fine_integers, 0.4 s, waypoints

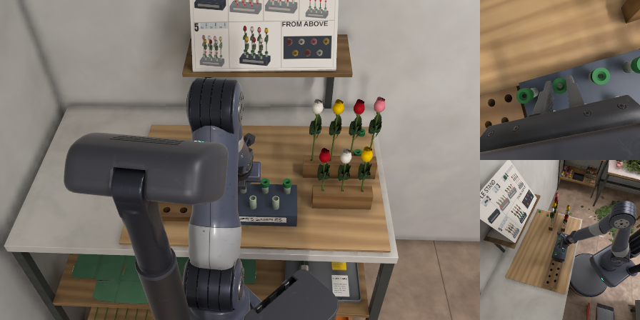R 346 -323 906, 32 -32 -89, -71 -71 0, 23. Base. Camera -423 293 2014, 54 -43 -72, -66 -75 -5
34598,-32326,90609,26745,-11103,6348,2334,0,0,0

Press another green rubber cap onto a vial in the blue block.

34522,-32276,91294,26841,-11142,6181,34,0,-1,0
